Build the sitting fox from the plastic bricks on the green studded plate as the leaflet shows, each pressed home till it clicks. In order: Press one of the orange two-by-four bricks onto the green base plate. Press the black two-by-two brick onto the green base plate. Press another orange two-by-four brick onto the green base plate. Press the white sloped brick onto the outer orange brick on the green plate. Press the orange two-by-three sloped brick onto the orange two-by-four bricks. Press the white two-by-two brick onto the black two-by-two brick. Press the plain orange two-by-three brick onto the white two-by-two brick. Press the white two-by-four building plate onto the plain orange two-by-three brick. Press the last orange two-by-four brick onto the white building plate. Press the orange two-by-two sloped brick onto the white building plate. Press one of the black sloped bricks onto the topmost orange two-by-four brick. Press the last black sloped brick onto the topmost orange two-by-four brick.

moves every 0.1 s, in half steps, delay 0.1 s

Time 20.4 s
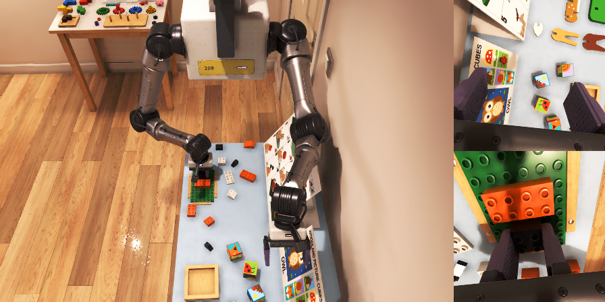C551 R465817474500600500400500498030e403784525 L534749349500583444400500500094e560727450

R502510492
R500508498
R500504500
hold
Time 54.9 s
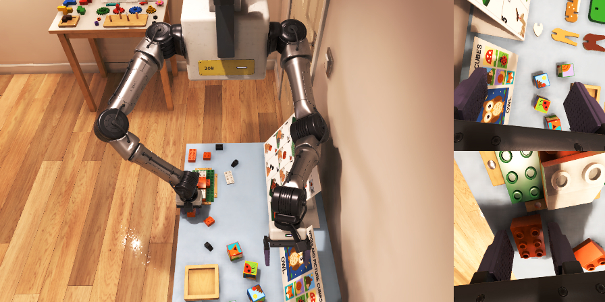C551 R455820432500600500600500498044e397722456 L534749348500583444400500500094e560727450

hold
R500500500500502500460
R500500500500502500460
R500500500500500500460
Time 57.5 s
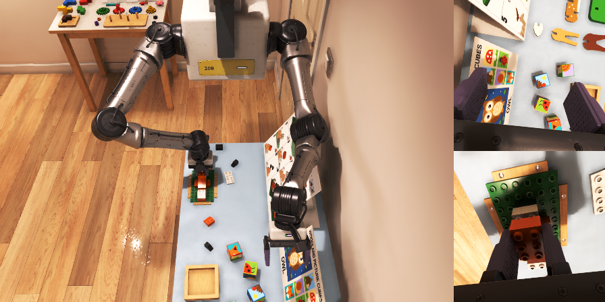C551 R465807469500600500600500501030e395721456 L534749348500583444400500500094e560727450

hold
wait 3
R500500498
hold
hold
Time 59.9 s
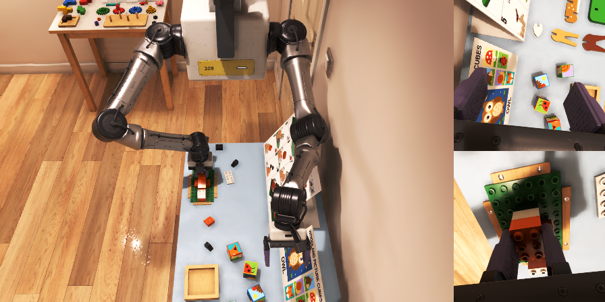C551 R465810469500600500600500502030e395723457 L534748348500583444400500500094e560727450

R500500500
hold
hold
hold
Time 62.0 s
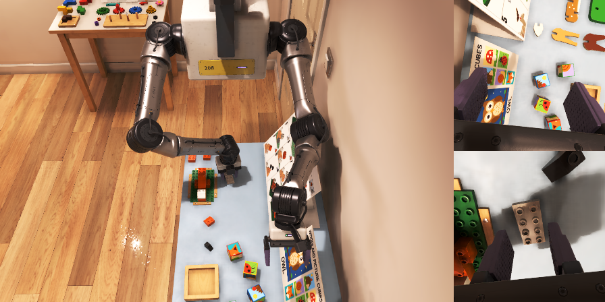C551 R493817472500600501597499523044e424731452 L534749348500583444400500500094e560726450

hold
hold
R502508500
R502518500
R502524500
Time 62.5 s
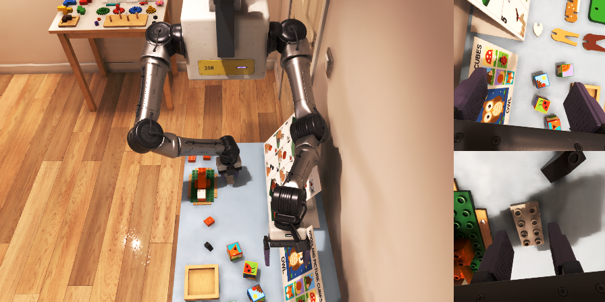C551 R493819472500600501597499523044e425732452 L534749348500583444400500500094e560726450

R502522500
R500516498
R500508498
hold
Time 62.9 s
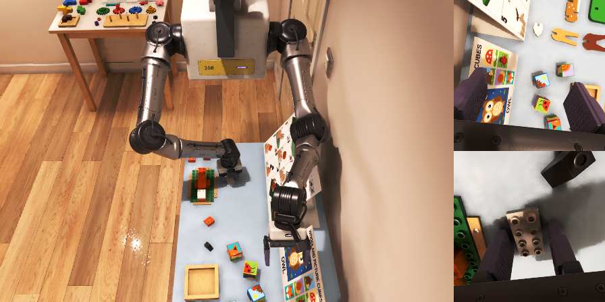C551 R493822472501600501597499523044e425734453 L534749348500583444400500500094e560726450

hold
R500500500500500500460
R500500500500500500460
R500500500500500500460
hold
R500500500500500500465
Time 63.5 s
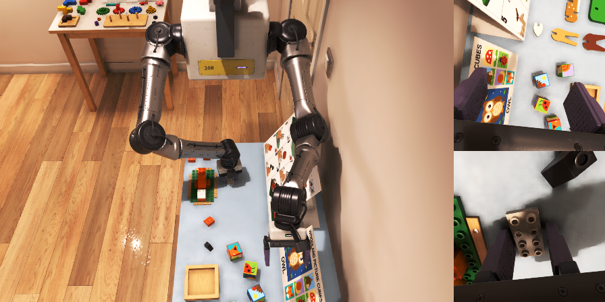C551 R493822472501600501597499523036e425734453 L534749348500583444400500500094e560726450

hold
hold
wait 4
R498486500
R490470498498502502500
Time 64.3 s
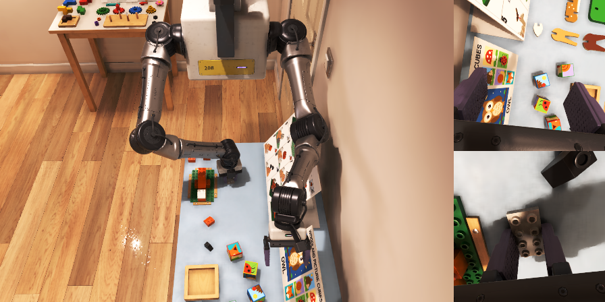C551 R493822472501600501597499523031e425734453 L534749348500583444400500500094e560726450

R472446496498506502500
R452426494500512500500
R428420494500516500500
R414430494502518500500
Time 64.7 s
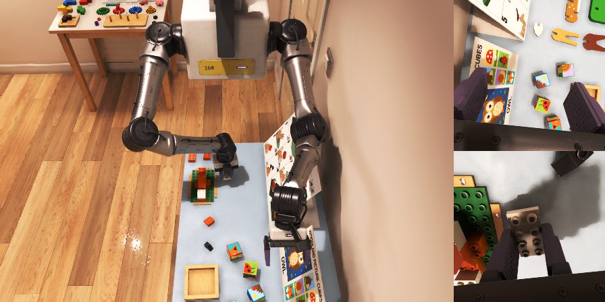C551 R486809471500600500599500517031e413724451 L534748348500583444400500500094e560726450

R414458496502518500500
R422486496500518500500
R444508496500514502500e450490516
R464514496500508502500
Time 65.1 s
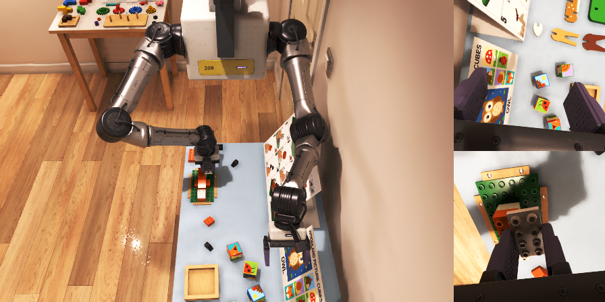C551 R468802470501600500600499504031e397718455 L534749348500583444400500500094e560727450

R484510496
hold
hold
hold
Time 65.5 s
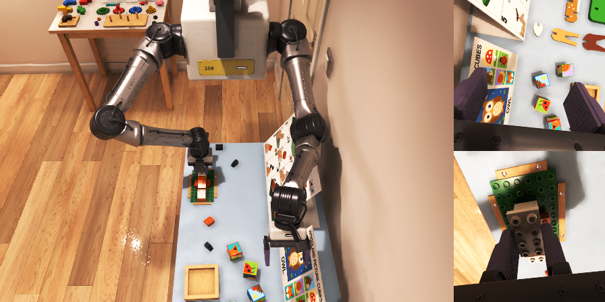C551 R465804470500600500600500502031e395718456 L534749348500583444400500500094e560727450

R500506502
R498510502
R498510502
R498508500
R500504500
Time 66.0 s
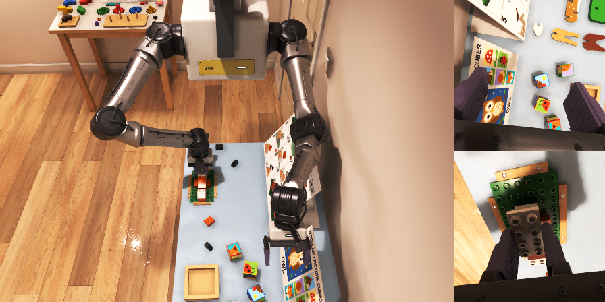C551 R465805470500600500600500502031e395719456 L534749349500583444400500500094e560727450

hold
hold
R498512504
R498522506
R498522508
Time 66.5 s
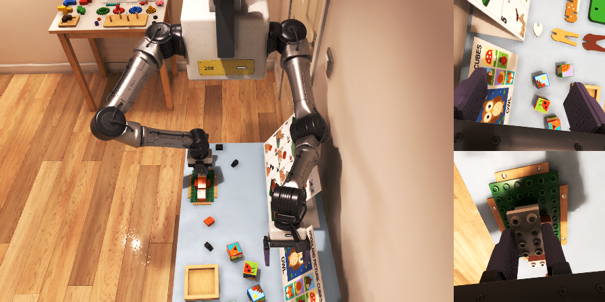C551 R465806470500600500600500502031e395720456 L534748348500583444400500500094e560727450

R498516508502500500500
hold
hold
R498508504
R498502500500500500514
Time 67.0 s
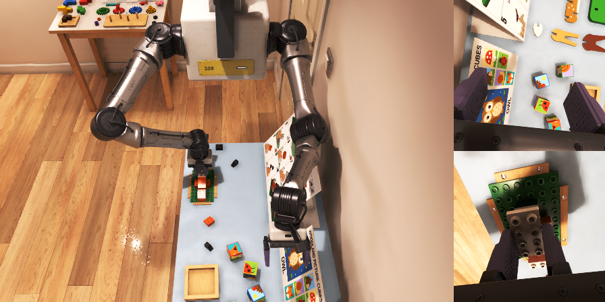C551 R465806470500600500600500502031e395720456 L534749348500583444400500500094e560727450

R498500500
hold
R498500500
hold
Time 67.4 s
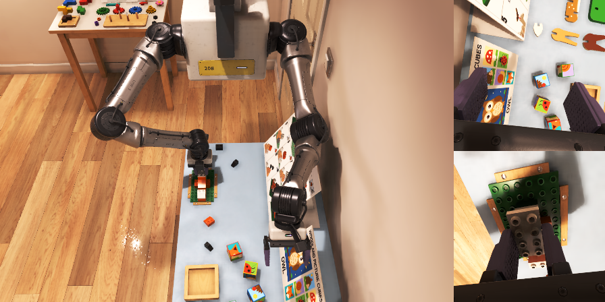C551 R465806470500600500600500502040e395720456 L534748348500583444400500500094e560727450

hold
hold
hold
R500486500
R500474502
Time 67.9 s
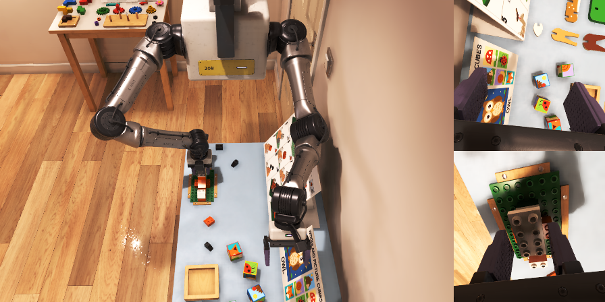C551 R465805470500600500600500502045e394719456 L534749349500583444400500500094e560727450

R496468512
R490472526
R480484548500502500500
R470502568
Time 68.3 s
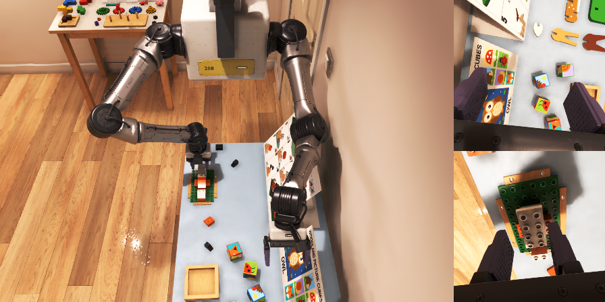C551 R462800475500600500600500501045e391717457 L534748348500583444400500500094e560727450

R466520582
R466534586e468562538
R468552584502502500500e464584556
R470560578e460592572
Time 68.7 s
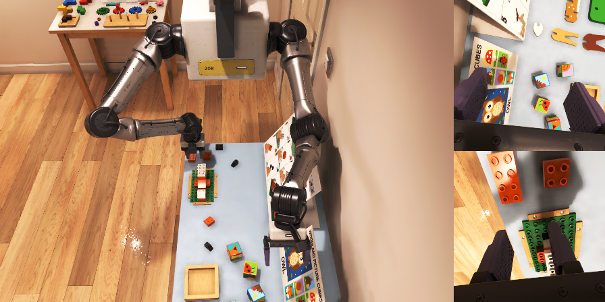C551 R455807493500600500600500500045e385730466 L534748348500583444400500500094e560727450

R478550558e472568558
R486532536
R494514514
R498504502
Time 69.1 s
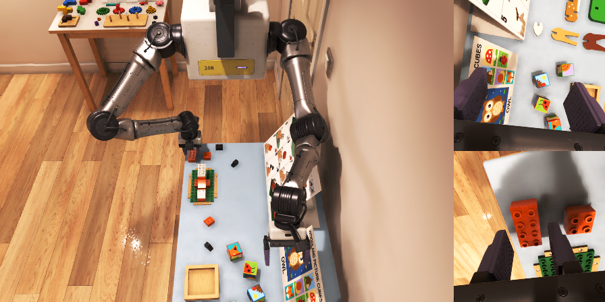C551 R452814502500600501600500500045e381740474 L534749349500583444400500500094e560727450

hold
R500500502
hold
hold
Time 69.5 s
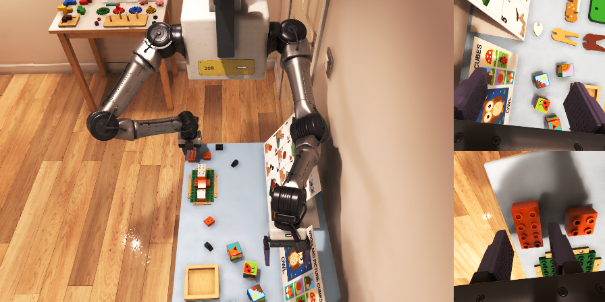C551 R452814502500600501600500500045e381740474 L534749349500583444400500500094e560727450

R498510500500504500500
R498522500500506500500
R498528500
R500528500
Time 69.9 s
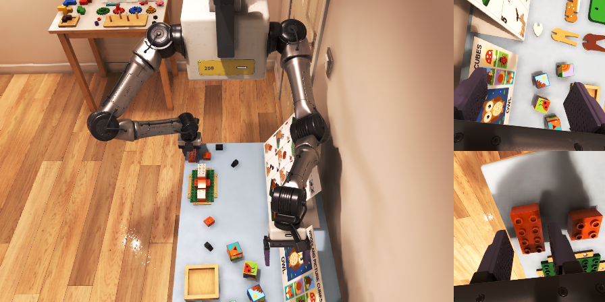C551 R452818502500600501600500497045e381742475 L534749349500583444400500500094e560727450

R500520500
R502512500
hold
hold
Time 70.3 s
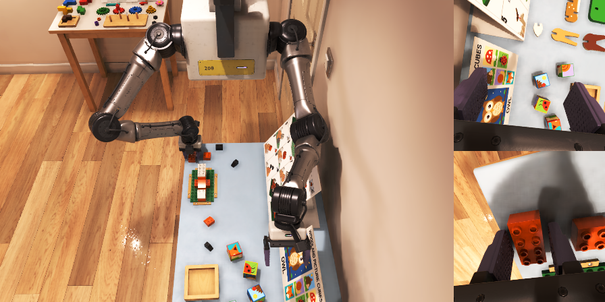C551 R452821502500600501600500497045e382743476 L534749348500583444400500500094e560727450

R500500500500500500460
R500500500500500500460
R500500500500500500460
hold
R500500500500500500464
hold
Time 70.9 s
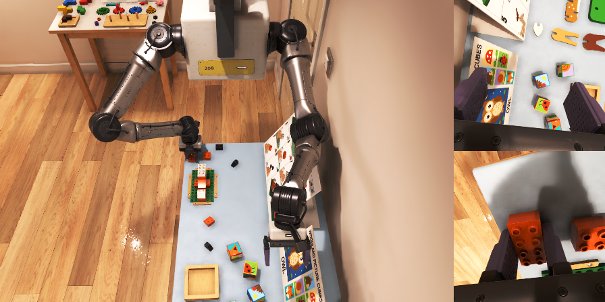C551 R452821502500600501600500497031e382743476 L534749348500583444400500500094e560727450

hold
hold
R500486498500504500500
R502468492500510500500
R508442478500526500500
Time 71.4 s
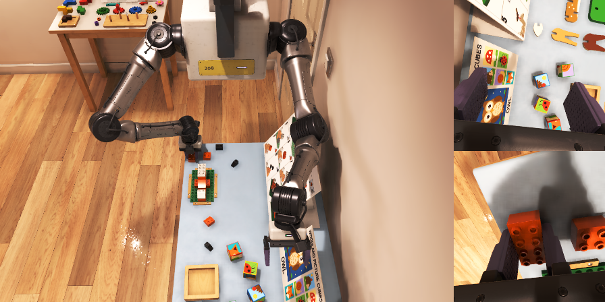C551 R452819502500600501600500495030e381742475 L534749349500583444400500500094e560727450

R514422462500544502500
R522420448500562502500
R526432438500576500500
R528456434500584500500
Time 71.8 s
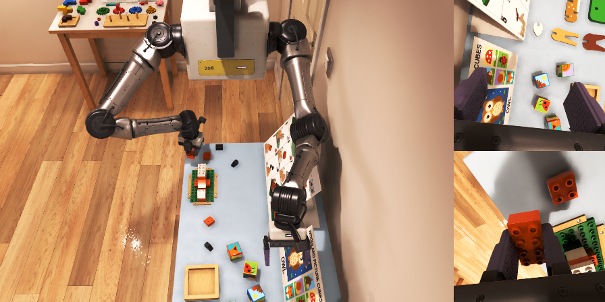C551 R455805495500600501594500466030e379738474 L534749348500583444400500500094e560727450

R526478432500584500500
R526492434498582500500e514508494
R526500436498582500500
R526502438500580500500
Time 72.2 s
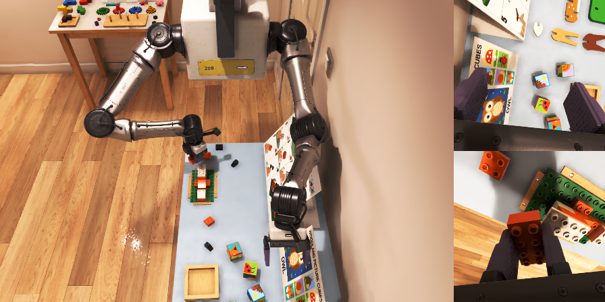C551 R460799481500600500557500418030e380738473 L534749349500583444400500500094e560727450

R522504444500572500500
R516506458500554500500
R510508474500534500500
R504506488498516500500
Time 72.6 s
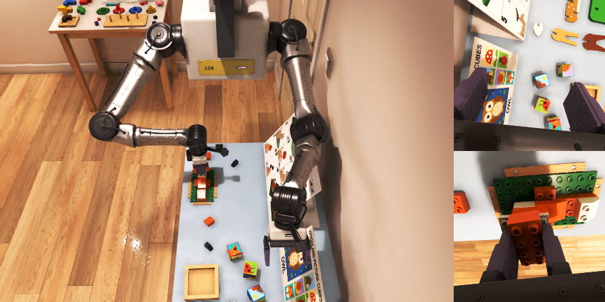C551 R465800468500600501506501400030e385742472 L534749348500583444400500500094e560726450

hold
hold
R500506498
R498512498
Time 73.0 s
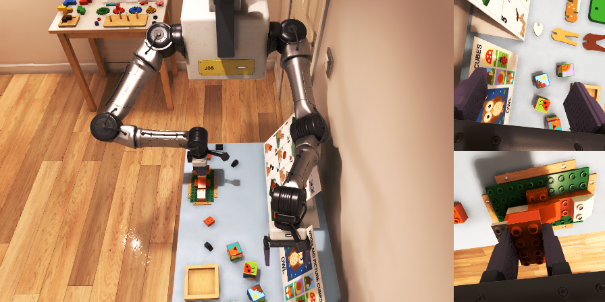C551 R466801467500600500502500400030e385743473 L534749349500583444400500500094e560726450

R498512500
R498508500
hold
hold
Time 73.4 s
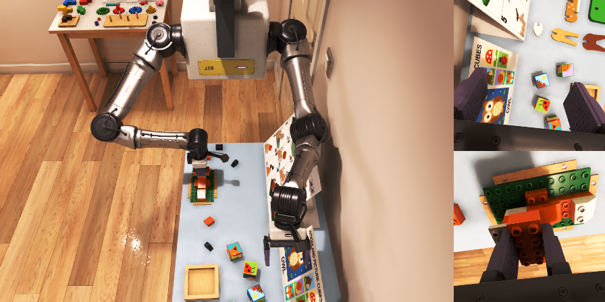C551 R465803467500600500502500400030e385743473 L534749348500583444400500500094e560726450

R496504502
R494504504
R494506504
R496506502
R498512504
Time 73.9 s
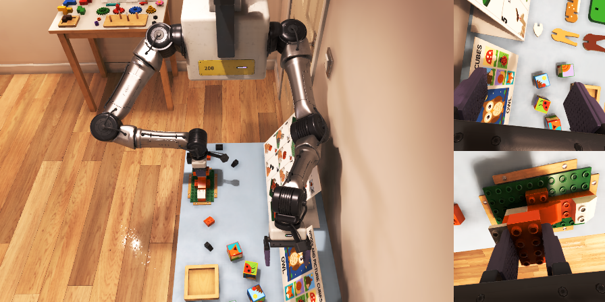C551 R465803467501600499502499400030e384743474 L534748348500583444400500500094e560727450

R498518504
R498516504
hold
hold
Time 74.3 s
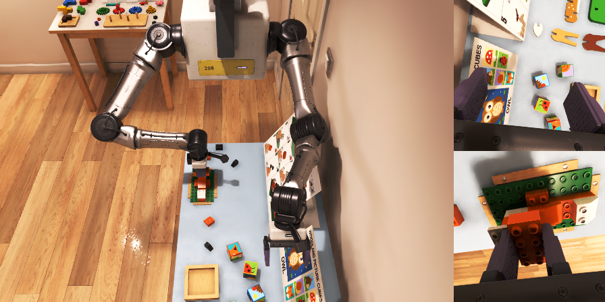C551 R465804467501600500502500400030e385744474 L534748348500583444400500500094e560726450

R500506502
R502502500500500500515
R502500500500500500514
hold
hold
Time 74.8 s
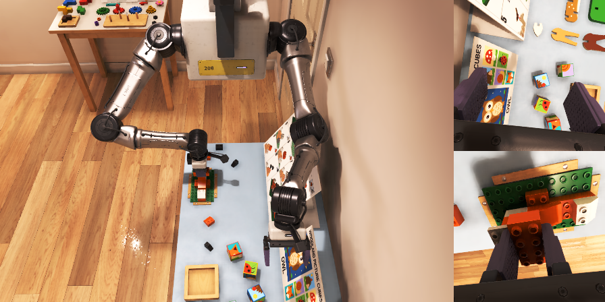C551 R465804467500600500502500400032e385744473 L534749349500583444400500500094e560727450

hold
hold
hold
hold
R498486498
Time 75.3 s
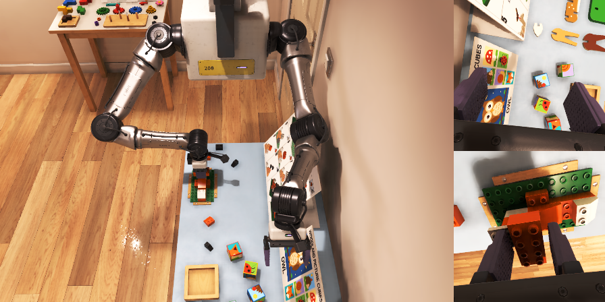C551 R465804467500600500502500400044e385744473 L534748348500583444400500500094e560726450

R498470496500502500500
R500460486500508500500
R504462472500516500500
R508476448502530500500
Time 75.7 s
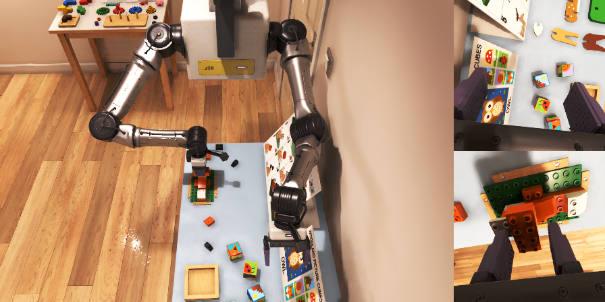C551 R465796464500600500496500400044e384741472 L534749348500583444400500500094e560726450

R512492424500542500500e518492482
R516508412500550500500e528500480
R520522408500554500500
R520540408500556500500
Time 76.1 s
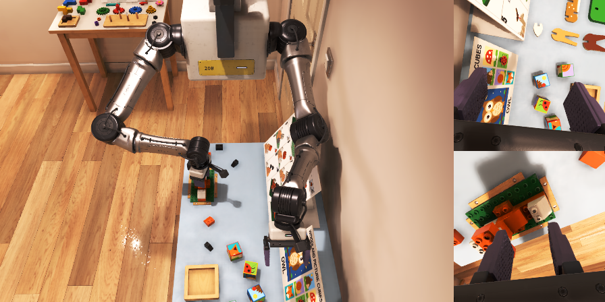C551 R469797446500600500461500408044e390741468 L534749348500583444400500500094e560727450

R520556408500554500500
R516566410498552500500
R514564416498548500500
R510550438498536500500
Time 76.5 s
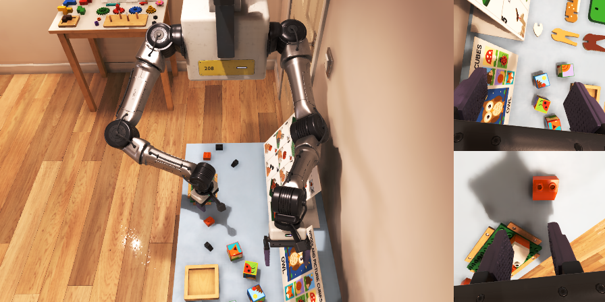C551 R472810427500600500429500430044e402747466 L534748348500583444400500500094e560727450

R506532462498522500500
R502516484498510500500
hold
hold
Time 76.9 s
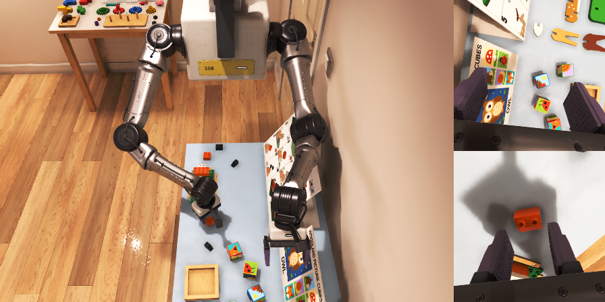C551 R473814422500600500422500437044e406749465 L534749349500583444400500500094e560727450

R498512500500498500500
R498522502500496500500
R498528502
R498528500
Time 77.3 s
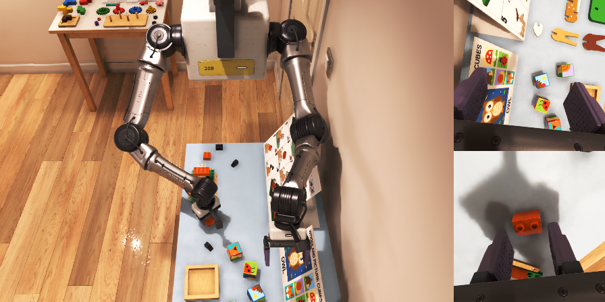C551 R472818422500600500423500436044e407750466 L534749349500583444400500500094e560727450

R500522500
R500512500
hold
hold
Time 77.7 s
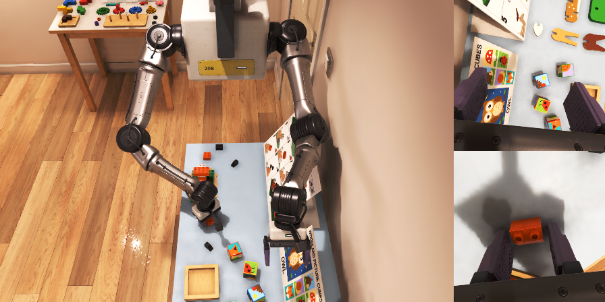C551 R472821422500600500423500436044e408752467 L534749348500583444400500500094e560727450

R500500500500500500460
R500500500500500500460
R500500500500500500460
hold
R500500500500500500463
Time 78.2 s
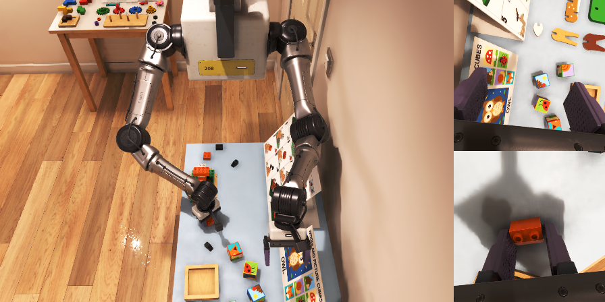C551 R472821422500600500423500436033e408752467 L534749348500583444400500500094e560727450

hold
hold
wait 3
R498488502
R498472510500502500500e484486496
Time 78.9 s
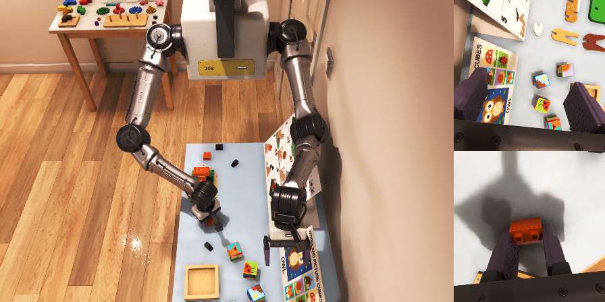C551 R472820422500600500423500436030e407751467 L534749348500583444400500500094e560727450

R496446530500510500500e466480500
R492426552500518500500e452480506
R486414574500526500500
R484412590500532500500
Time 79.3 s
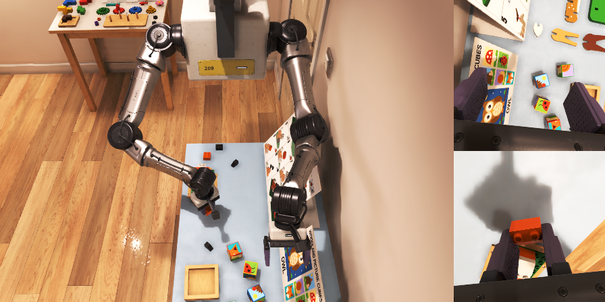C551 R471806433500600499416500446030e398747468 L534749348500583444400500500094e560727450

R486422596502534500500
R488440596502534500500
R488466596502534500500
R488486598502534500500
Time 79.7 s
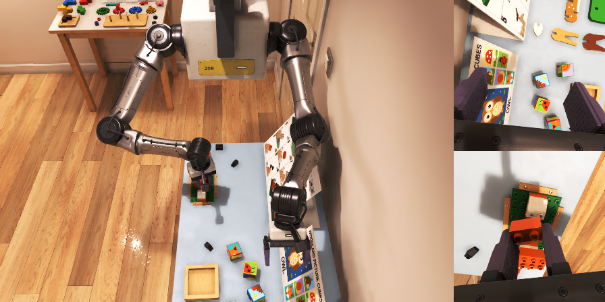C551 R468793453500600499405500468030e389748474 L534748348500583444400500500094e560727450

R488498598502534500500e480524536
R490500594502534500500e484524534
R490500582500530500500
R492502564500522500500
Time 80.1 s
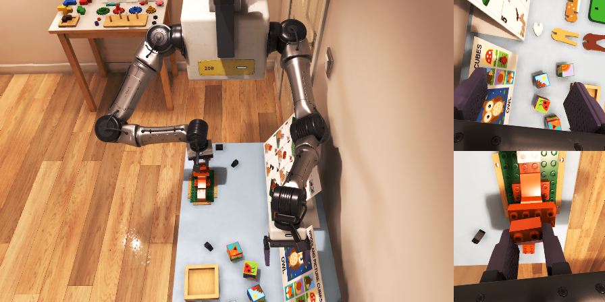C551 R466792471500600499401500490030e385752480 L534749349500583444400500500094e560727450

R494506540502512500500
R498510518502506500500
R498524504
R498538500
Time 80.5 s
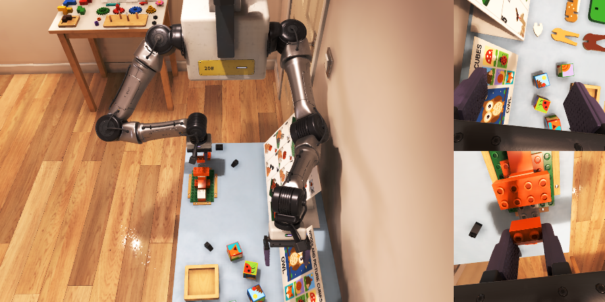C551 R465794478500600500400500498030e384756485 L534748348500583444400500500094e560727450

R498538498
R498528498
R498516498
hold
